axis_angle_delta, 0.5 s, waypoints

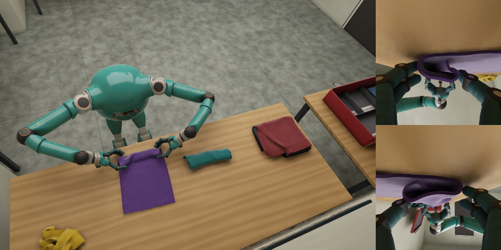R 461 -104 828, 6 81 -58, -100 1 -9, 76, tips 0 -49 146, 12 46 147, -12 42 146. L 476 108 829, -5 -82 -58, 99 -13 9, 57, tips 0 38 146, 12 -37 147, -12 -36 146. Base. Camera 1116 -74 2130, -48 27 -83, 37 92 8

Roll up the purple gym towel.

right position: -0.4 0.1 0.0; gripper: 6.2; thumb: 0.0 0.5 0.0; index: 0.0 -0.9 0.0; middle: 0.0 -0.9 0.0
left position: -0.4 0.1 0.0; gripper: 3.9; thumb: 0.0 -1.0 0.0; index: 0.0 1.0 0.0; middle: 0.0 0.9 0.0
